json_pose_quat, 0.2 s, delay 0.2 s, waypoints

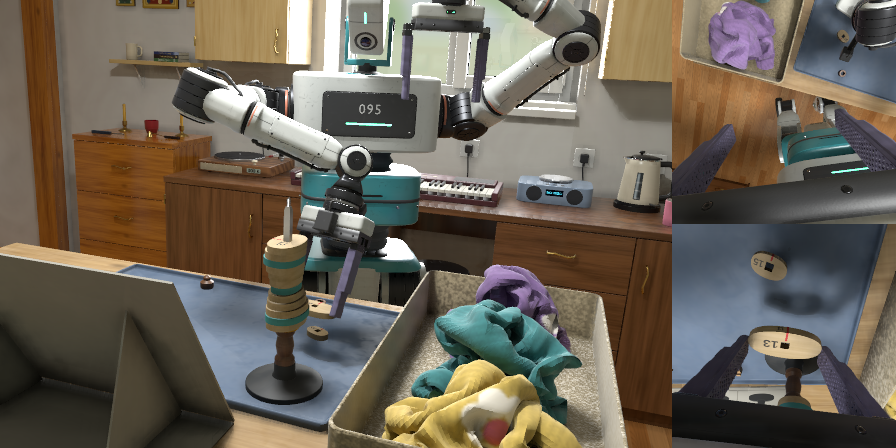R 485 -125 100, 35 -27 -90, 62 79 0, 89. L 281 120 455, 0 0 -100, 0 -100 0, 128. Base. Camera 1514 -179 514, -96 8 -25, 7 100 4
{"right": {"position": [0.485, -0.125, 0.100], "rotation": [0.214, 0.319, 0.920, -0.072], "gripper": 0.089}, "left": {"position": [0.281, 0.120, 0.455], "rotation": [0.001, 1.000, 0.000, -0.001], "gripper": 0.128}, "base": [0.000, 0.000, 0.000]}

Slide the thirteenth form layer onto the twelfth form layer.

{"right": {"position": [0.482, -0.130, 0.160], "rotation": [0.219, 0.188, 0.956, -0.043], "gripper": 0.080}, "left": {"position": [0.280, 0.120, 0.455]}, "base": [-0.001, 0.000, 0.000]}
